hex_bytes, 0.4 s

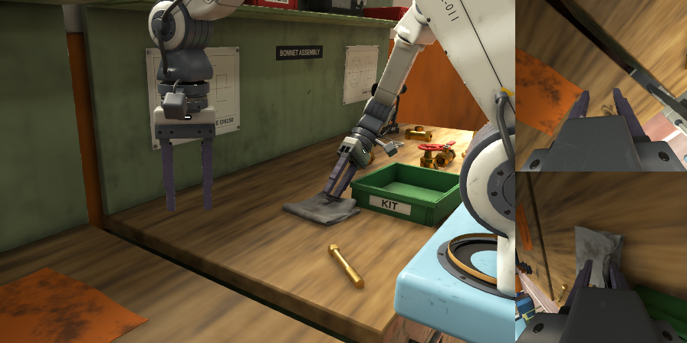R 181 350 960, -51 74 -42, 57 67 48, 30. L -99 225 581, 0 100 0, 99 0 12, 41. Camera 1237, 0 29 96, 100 -1 0

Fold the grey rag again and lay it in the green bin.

8047FE6B67097F580796D7FE7FF8008008007FF7E1
